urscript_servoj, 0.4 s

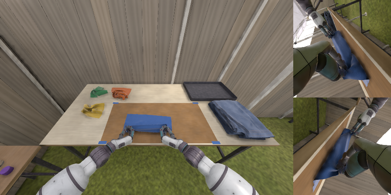R joints -6 43 -27 121 18 -7 -71, 510 -147 874, 97 0 -24, 0 100 0, 0, tips 17 47 153, 33 56 153, 5 64 156. L joints -6 42 -27 121 19 -7 -73, 510 141 875, 97 0 -24, 0 100 1, 0, tips 22 -46 153, 32 -64 155, 6 -63 153. Torso joints 563. Base. Head 0 42. Camera 119 0 1550, 74 0 -67, 0 -100 0
servoj([-0.1058, 0.7501, -0.4635, 2.1073, 0.3204, -0.1183, -1.2352]) # right
rq_move(255) # right
set_thumb([0.017, 0.047, 0.153]) # right
set_index([0.033, 0.056, 0.153]) # right
set_middle([0.005, 0.064, 0.156]) # right
servoj([-0.1058, 0.7347, -0.4635, 2.1105, 0.3336, -0.1288, -1.2674]) # left
rq_move(255) # left
set_thumb([0.022, -0.046, 0.153]) # left
set_index([0.032, -0.064, 0.155]) # left
set_middle([0.006, -0.063, 0.153]) # left
set_torso([0.563])
set_base([0.000, 0.000, 0.0000])
set_head([-0.0012, 0.7323])

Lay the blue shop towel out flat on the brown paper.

servoj([-0.1069, 0.7514, -0.4622, 2.1072, 0.3209, -0.1169, -1.2344]) # right
rq_move(147) # right
set_thumb([0.022, 0.021, 0.153]) # right
set_index([0.029, 0.091, 0.155]) # right
set_middle([0.006, 0.092, 0.155]) # right
rq_move(145) # left
set_thumb([0.022, -0.022, 0.153]) # left
set_index([0.029, -0.094, 0.155]) # left
set_middle([0.006, -0.094, 0.155]) # left
set_head([-0.0012, 0.7308])
